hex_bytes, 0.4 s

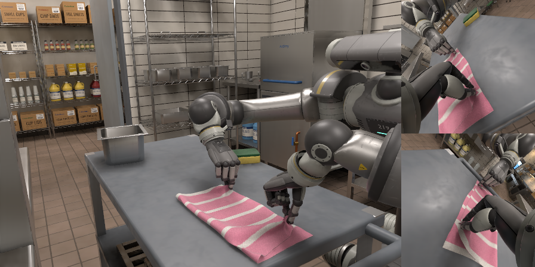R 58 317 731, 0 100 0, 50 0 -87, 0, tips 12 31 106, 14 42 105, 5 38 53, -9 36 47, -18 35 43. L 159 317 566, 0 100 0, 50 0 -87, 0, tips 12 -31 105, 14 -42 105, 5 -38 53, -8 -36 47, -18 -35 43. Camera 1201, -1 24 97, 100 4 0

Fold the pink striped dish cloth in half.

8127F384B7FE8017C4FFF8008008008008008008008008008008008008008008008277FF84D8018037DAFFF800800800800800800800800800800800800800800800
